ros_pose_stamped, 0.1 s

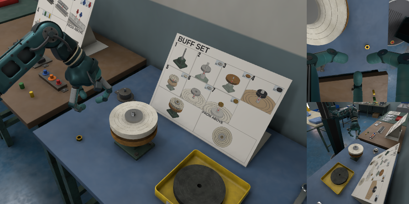R 416 139 169, 1 0 -100, -98 21 -1, 40, tips 0 -29 136, 24 14 137, -24 14 136. Base. Camera 384 -525 726, 26 71 -65, 94 -33 2
pose: {position: {x: 0.4164, y: 0.1390, z: 0.1694}, orientation: {x: -0.628, y: 0.778, z: -0.002, w: 0.002}}
gripper: {position: 0.0397}
thumb: {thumb_x: 0.0000, thumb_y: -0.0294, thumb_z: 0.1364}
index: {index_x: 0.0238, index_y: 0.0137, index_z: 0.1365}
middle: {middle_x: -0.0239, middle_y: 0.0138, middle_z: 0.1363}
base: {forward: 0.0000, left: 0.0000, turn_left: 0.000}

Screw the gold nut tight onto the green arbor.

pose: {position: {x: 0.3846, y: 0.1541, z: 0.1379}, orientation: {x: -0.662, y: 0.749, z: 0.000, w: 0.001}}
gripper: {position: 0.0342}
thumb: {thumb_x: 0.0000, thumb_y: -0.0240, thumb_z: 0.1349}
index: {index_x: 0.0187, index_y: 0.0108, index_z: 0.1341}
middle: {middle_x: -0.0188, middle_y: 0.0108, middle_z: 0.1338}
